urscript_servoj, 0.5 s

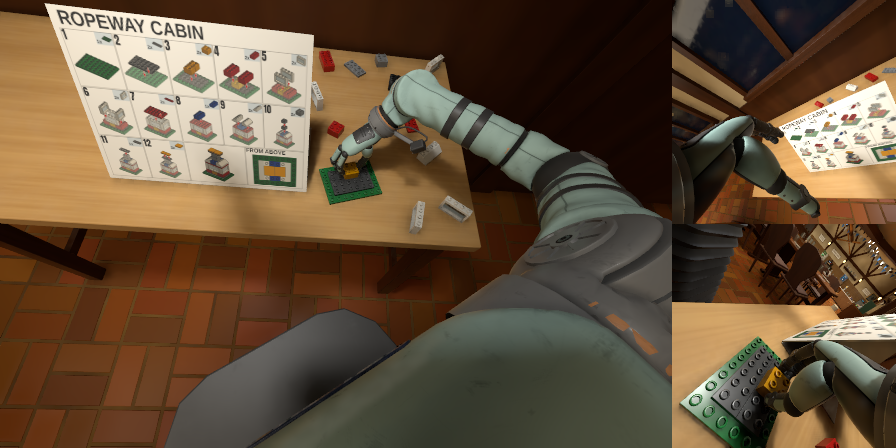R joints 25 61 -21 95 117 -78 -41, 456 -308 736, -1 1 -100, 23 97 1, 25, tips 13 21 104, 19 58 105, 4 59 105. L joints 149 49 -94 100 130 -94 109, 468 3 1179, 0 0 -100, -100 0 0, 81, tips 13 10 103, 18 -89 104, 3 -90 105. Torso joints 184. Base. Head -30 55. Camera 155 -38 1279, 32 -29 -90, -49 -87 10
servoj([0.4373, 1.0653, -0.3705, 1.6558, 2.0346, -1.3681, -0.7079]) # right
rq_move(175) # right
set_thumb([0.013, 0.021, 0.104]) # right
set_index([0.019, 0.058, 0.105]) # right
set_middle([0.004, 0.059, 0.105]) # right
servoj([2.6013, 0.8571, -1.6451, 1.7480, 2.2726, -1.6461, 1.9005]) # left
rq_move(0) # left
set_thumb([0.013, 0.010, 0.103]) # left
set_index([0.018, -0.089, 0.104]) # left
set_middle([0.003, -0.090, 0.105]) # left
set_torso([0.184])
set_base([0.000, 0.000, 0.0000])
set_head([-0.5242, 0.9599])

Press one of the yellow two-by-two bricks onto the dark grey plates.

servoj([0.4335, 1.0560, -0.3731, 1.6472, 2.0266, -1.3639, -0.7182]) # right
rq_move(222) # right
set_thumb([0.016, 0.054, 0.090]) # right
set_index([0.017, 0.034, 0.096]) # right
set_middle([0.004, 0.045, 0.100]) # right
servoj([2.6004, 0.8552, -1.6452, 1.7452, 2.2724, -1.6463, 1.8994]) # left
set_base([0.000, 0.000, 0.0003])
set_head([-0.5219, 0.9586])
